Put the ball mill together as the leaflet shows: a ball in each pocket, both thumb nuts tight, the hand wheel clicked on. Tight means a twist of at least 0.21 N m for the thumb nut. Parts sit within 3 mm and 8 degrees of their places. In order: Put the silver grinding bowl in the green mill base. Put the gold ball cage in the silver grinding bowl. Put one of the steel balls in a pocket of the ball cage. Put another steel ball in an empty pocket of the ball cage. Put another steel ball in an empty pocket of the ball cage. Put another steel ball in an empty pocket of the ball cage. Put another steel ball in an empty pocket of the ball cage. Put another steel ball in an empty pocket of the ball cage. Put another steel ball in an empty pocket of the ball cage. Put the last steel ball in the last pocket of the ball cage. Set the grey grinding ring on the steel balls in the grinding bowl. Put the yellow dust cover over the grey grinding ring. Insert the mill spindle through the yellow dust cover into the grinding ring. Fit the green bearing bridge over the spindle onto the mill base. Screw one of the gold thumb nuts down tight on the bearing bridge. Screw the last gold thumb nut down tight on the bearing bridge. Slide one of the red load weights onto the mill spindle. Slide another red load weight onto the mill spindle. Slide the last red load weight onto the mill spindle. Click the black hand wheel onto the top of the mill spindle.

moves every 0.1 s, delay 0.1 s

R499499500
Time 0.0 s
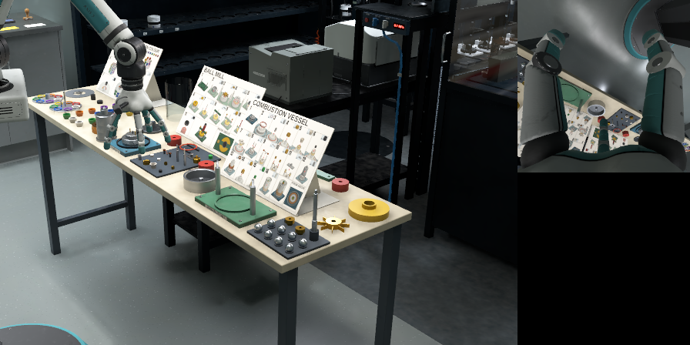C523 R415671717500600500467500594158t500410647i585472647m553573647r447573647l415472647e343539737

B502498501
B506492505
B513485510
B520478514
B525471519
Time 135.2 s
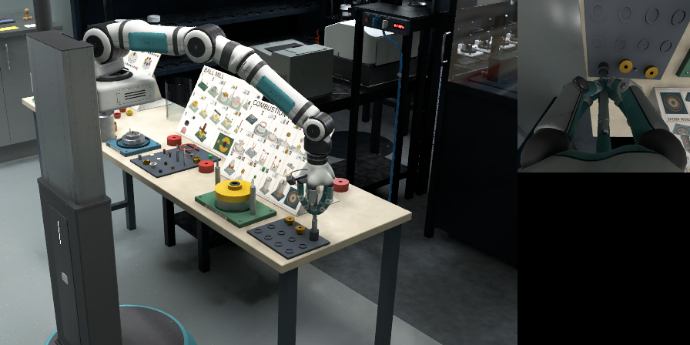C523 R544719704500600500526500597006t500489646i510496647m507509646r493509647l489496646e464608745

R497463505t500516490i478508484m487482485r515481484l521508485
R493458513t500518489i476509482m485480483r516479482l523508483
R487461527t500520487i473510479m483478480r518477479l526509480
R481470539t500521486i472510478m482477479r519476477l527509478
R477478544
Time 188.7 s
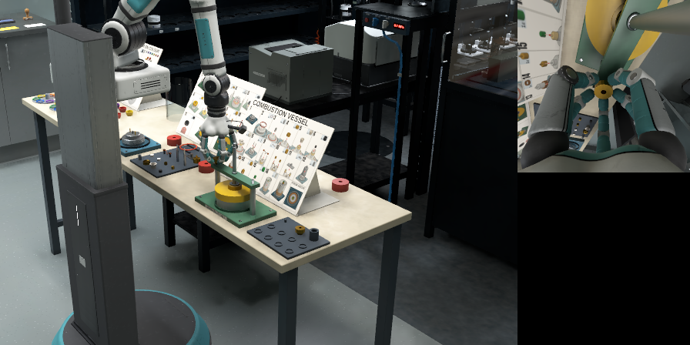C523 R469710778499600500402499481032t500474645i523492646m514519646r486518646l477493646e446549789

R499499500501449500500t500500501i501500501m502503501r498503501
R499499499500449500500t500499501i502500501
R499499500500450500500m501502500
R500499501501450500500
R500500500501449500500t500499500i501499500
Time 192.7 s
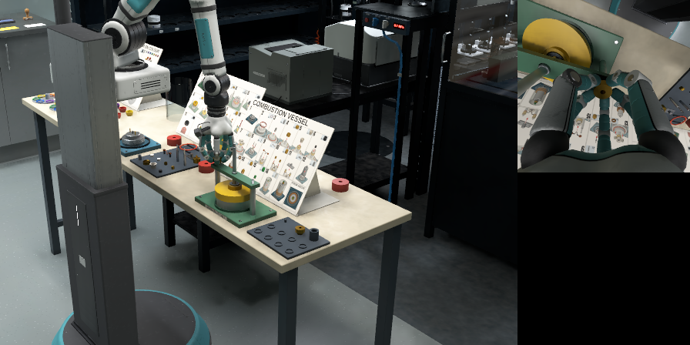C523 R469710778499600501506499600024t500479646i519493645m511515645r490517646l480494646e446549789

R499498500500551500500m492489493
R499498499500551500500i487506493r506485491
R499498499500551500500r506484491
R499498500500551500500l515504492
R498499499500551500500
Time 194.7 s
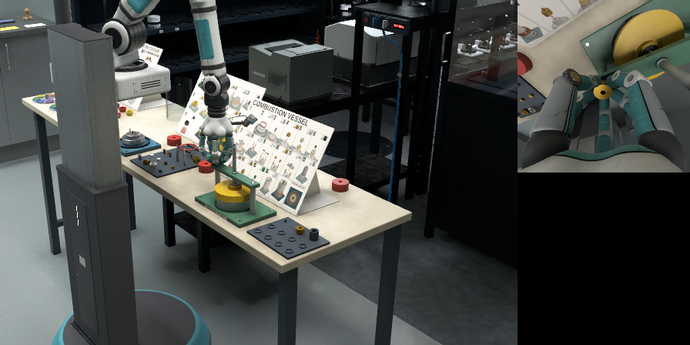C523 R469711778500600500427500432023t500480645i518494645m511515645r489517645l481494645e446550788

R498498502500551501500
R499499502499551500500
R499499502499537500500
R499498501500516500500
hold
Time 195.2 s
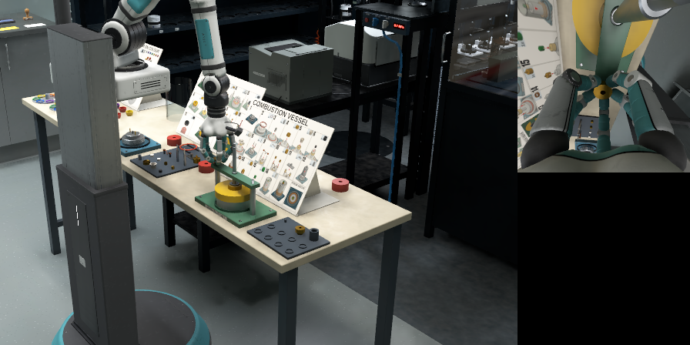C523 R469711778500600500401500514023t500480645i518494645m510515645r489516645l481494645e446550789

Rm495489494r504482491l515506492
Rt500509495i490505494m496491495r505485492l512505493
R499499502500498500500t500504498i495502498m498496498r502492497l506503497
R499499502500496500500t500501500i499500500m499500500r501500500l501500500
R499499501500495500500t500499500i501500500m500501500r500501500l499500500
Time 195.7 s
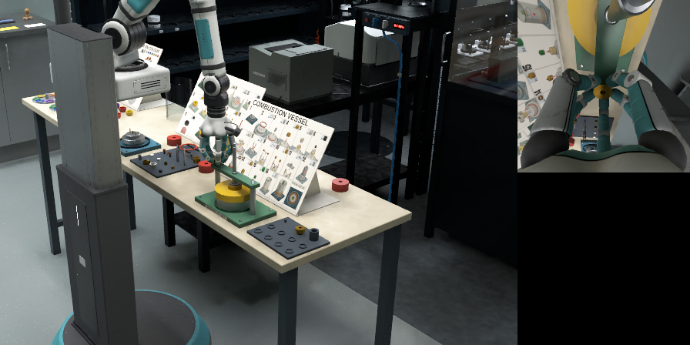C523 R469711778500600500401500516024t500479646i519494645m511515645r489516646l480493646e446550789

R500499501500495500500r499501500
R499499501500494500500t500499499i501500499m501500499l499500499
R499499501500494500500t500499499i501499499m501501499r499501499l499500499
R499499501500483500500t500497500i503499500m502502500r498502500l497499500
R500499501500464500500t500497500i503499500r498502500
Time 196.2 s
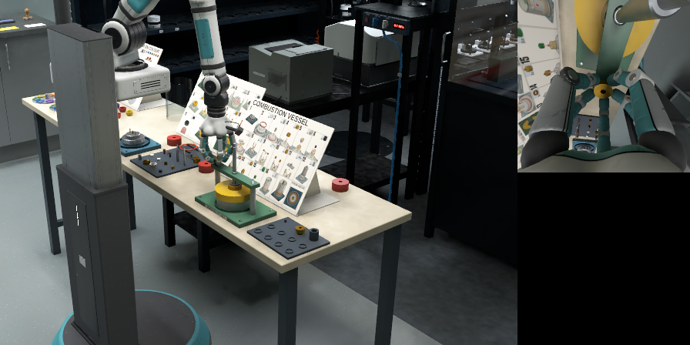C523 R469710778499600500400499504028t500476645i521493645m512517645r488518645l479493645e446549789

R500499500501452500500t500498500i502499500
R500499500501450500500m501501500r499502500
R499499500500450500500m501501500l499500500
R499499500500449500500t500500501i502500501m502502501r498502501l498500501
R499499500501449500500t500499501i502499501m502503501
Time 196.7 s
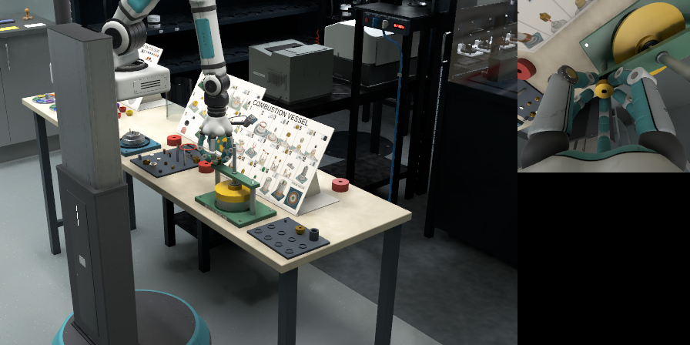C523 R469710778499600500435499424034t500474645i524492645m514519645r486521646l476492646e446549789

R499499500501450499500
R500499500500450499500m502502501
R500499500500449500500t500499500i501500501
R499500500500449500500l499499500
R499500500500450500500
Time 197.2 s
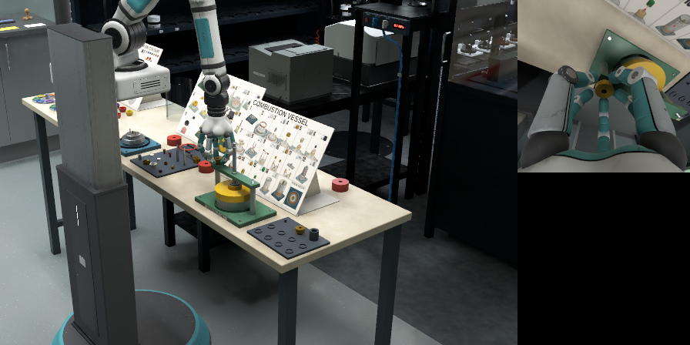C523 R469710778499600500527500404038t500473646i526491646m516522646r484522647l475492647e445549789

R499499500501450500500
R500499500501449500500
R500500500500449500500
R499500501500450500500
R499499501500450500500
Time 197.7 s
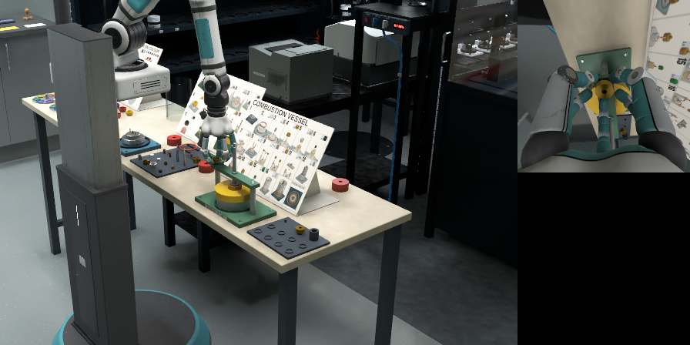C523 R469710778499600500595501467039t500472646i526492647m516522646r484522647l474491647e445549789

R499499500500449500500
R499499500501449500500
R500500500501450500500
R500500500500450499500
R499499500500449499500
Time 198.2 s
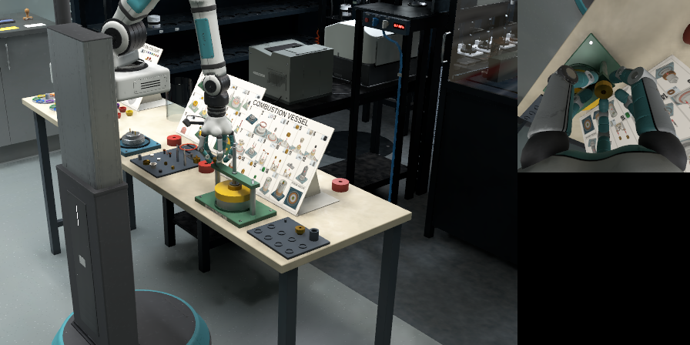C523 R469710778499600501581500559039t500472646i526492647m516522646r484522647l474491647e445549789

R499499500500450500500
R499500500500450500500
R500500501500449500500
R500499500500449500500
R499499500501450500500
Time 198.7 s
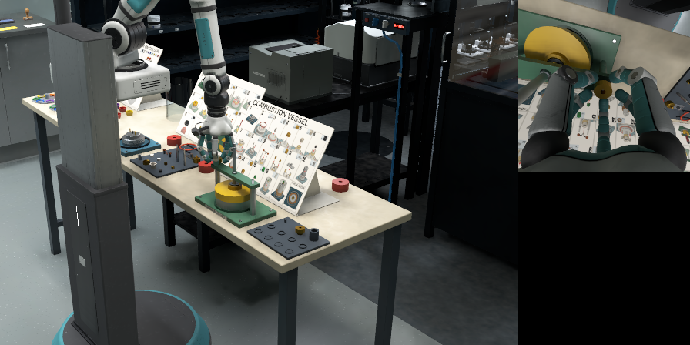C523 R469710778499600500496500600039t500472646i526492647m516522646r484522647l474491647e446549789

R499499500501450500500
R499499500500450499500
R499500500500456499500
R499500501500475500500
hold
